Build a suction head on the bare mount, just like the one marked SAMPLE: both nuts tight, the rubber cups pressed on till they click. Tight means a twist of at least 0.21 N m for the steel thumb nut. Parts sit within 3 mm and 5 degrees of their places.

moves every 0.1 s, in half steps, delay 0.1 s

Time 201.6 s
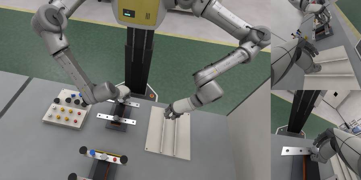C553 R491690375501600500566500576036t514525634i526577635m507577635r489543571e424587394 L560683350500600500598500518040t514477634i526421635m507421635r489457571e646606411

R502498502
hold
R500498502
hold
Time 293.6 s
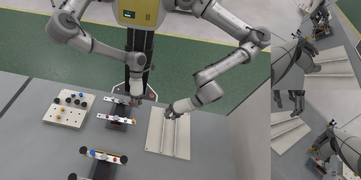C553 R514685370499600499501499400010t516536634i526562635m507561636r489547560e436590391 L561683350500600500598500519040t514477634i526421635m507421635r489457571e646607411

R500504502501500506500t499512496
R500506502t499512496
R498506502t499512496
R498506502t499512496
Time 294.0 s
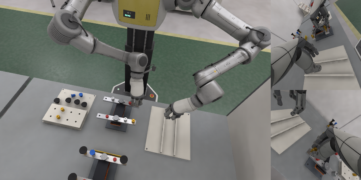C553 R514686370496600500501500400010t516536634i526562635m507561636r489547560e438590391 L561683350500600500598500518040t514477634i526421635m507421635r489457571e646607411

R497506504t499512497
R499502504t499512497
Rt499512497
Rt499512496
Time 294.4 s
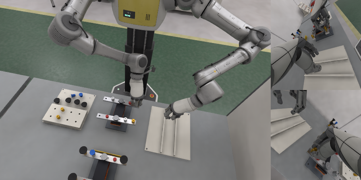C553 R513687370496600500501500400010t516536634i526562635m507561636r489547560e438592391 L561683350500600500598500518040t514477634i526421635m507421635r489457571e646607411

Rt499512496
R498500502t499512496
R498506502t499512496e504500499
R497510504t499512497
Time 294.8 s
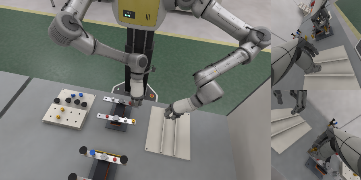C553 R514687370496600500501500400010t516536634i526562635m507561636r489547560e438592391 L561683350500600500598500519040t514477634i526421635m507421635r489457571e646607411

R497512504502500498500t499512497
R498510502t499512497
Rt499512496
Rt499512496
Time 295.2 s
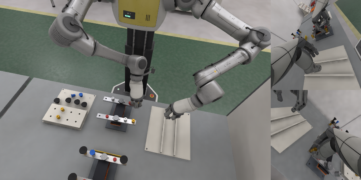C553 R513690370497600501501501400010t516536635i526562635m507561636r489547560e438593391 L561683350500600500598500519040t514477634i526421635m507421635r489457571e646607411

Rt499512496
Rt499512496
Rt499506499i499496499m500497499
Rt500500501i500500501m500499500
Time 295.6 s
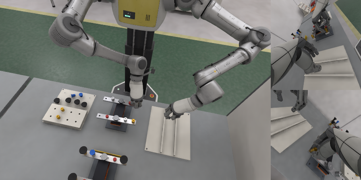C553 R513690370497600501501501400010t516536634i526562635m507561636r489547560e438593391 L561683350500600500598500519040t514477634i526421635m507421635r489457571e646607411

Rt500499500i500501500m500501500
hold
Rt500500499i500501499m500501500
Rt500499500i500501500m500502500
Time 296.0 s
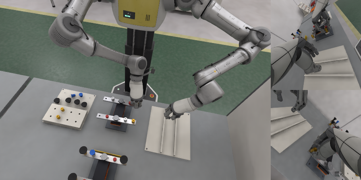C553 R513690370497600501501501400013t516534635i526564636m507562636r489547560e438593391 L561683350500600500598500519040t514477634i526421635m507421635r489457571e646607411

Rt499496500i500505500m500506500
Rt499492499i500508500m500512499r500498505
Ri500508500
Rt500497500m500506500r500499506
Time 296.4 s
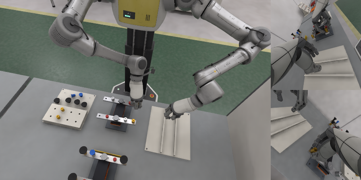C553 R513690370497600501501501400026t515528634i526570635m507571635r489545563e438593391 L561683350500600500598500519040t514477634i526421635m507421635r489457571e646607411

Rt500501500m500501500r500499506
Rr500499505
R497482504t500501500r500499504
R495454503
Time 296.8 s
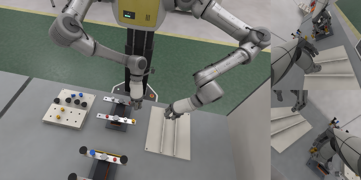C553 R513690370497600501501501400030t515528634i526573636m507574635r489544570e438593391 L561683350500600500598500519040t514477634i526421635m507421635r489457571e646607411

R475444502500496500500e473450502
R439458502500492500500e442452508
R411480501500488500500e411470522
R393498498500486498500e393482533
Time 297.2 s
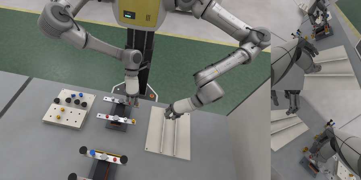C553 R505680370497600500505501400030t515528634i526574636m507574635r489544571e431584392 L561683350500600500598500518040t514477634i526421635m507421635r489457571e646607411

R387506497500486498500e391488543
R389510500500486498500e396492550
R391510500500486498500e402488554
R391508498500486500500
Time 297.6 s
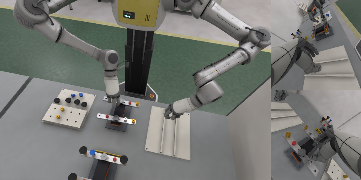C553 R481682369498600500516500401030t515528634i526574636m507574635r489544571e407581401 L560682350500600500598500519040t514477634i526421635m507421635r489457571e646607411

R391510498500486500500
R391510496500486498500e422490566
R389512496500486498500e430486565
R391508496500486498500
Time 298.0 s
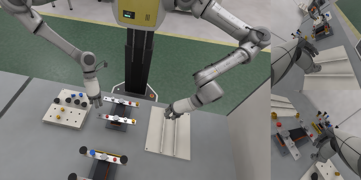C553 R457685368498600500527500404030t515528634i526574636m507574635r489544571e388579415 L561683350500600500598500519040t514477634i526421635m507421635r489457571e646607411

R393508496500488498500
R391510498500488498500
R389510498500486498500
R391510498500486500500
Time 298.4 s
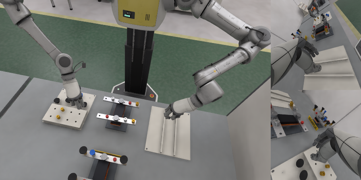C553 R433687367499600500537500407030t515528634i526574636m507574635r489544571e374578431 L560683350500600500598500518040t514477634i526421635m507421635r489457571e646607411

R393512496498486500500
R395512497498486498500
R415522500500490498500
R451536502
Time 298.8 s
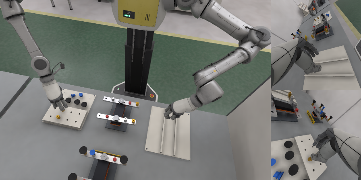C553 R410690366500600499547499412030t515528634i526574636m507574635r489544571e366581444 L560683350500600500598500519040t514477634i526421635m507421635r489457571e646607411

R481536503
R498518502
hold
hold
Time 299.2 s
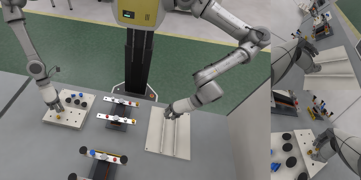C553 R406696366500600500547500412030t515528634i526574636m507574635r489544571e365587446 L560683350500600500598500519040t514477634i526421635m507421635r489457571e646607411

hold
hold
hold
R502498500500498500500
hold
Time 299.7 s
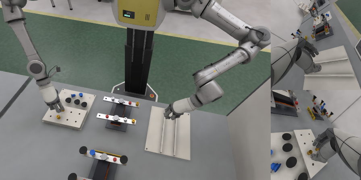C553 R406696366500600500547500412030t515528634i526574636m507574635r489544571e365587446 L560683350500600500598500518040t514477634i526421635m507421635r489457571e646607411

hold
hold
R502520502
R502538502
R501538504
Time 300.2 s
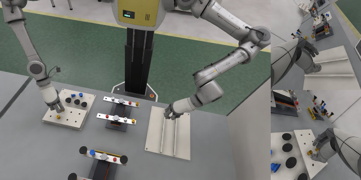C553 R406698366500600500548500412030t515528634i526574636m507574635r489544571e366589446 L560683350500600500598500518040t514477634i526421635m507421635r489457571e646607411

R502526502
R502516502
R501510504
hold
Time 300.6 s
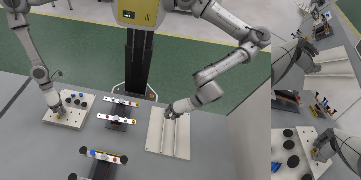C553 R407704366500600500548500412030t515528634i526574636m507574635r489544571e366596446 L560683350500600500598500519040t514477634i526421635m507421635r489457571e646607411

R500502502
hold
hold
hold
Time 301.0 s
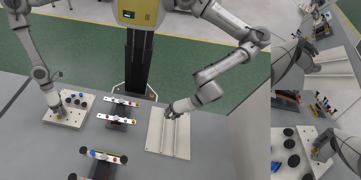C553 R407705366500600500548500412030t515528634i526574636m507574635r489544571e366597446 L560683350500600500598500519040t514477634i526421635m507421635r489457571e646607411

Rt500501500i500498500m500498500
Rt501504500i500494500m500495500
hold
Rt501504500i500494500m500495500
Rt501503500i500494500m500495500
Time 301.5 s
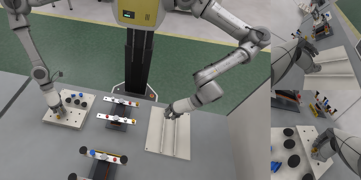C553 R407705366500600500548500412021t515531634i526568636m507569635r489544571e366597446 L560683350500600500598500519040t514477634i526421635m507421635r489457571e646607411

Rt500503500i500494500m500495500
Rt501503500i500494500m500495500
Rt501504500i500494500m500495500
Rt500499500i499499499m500495500
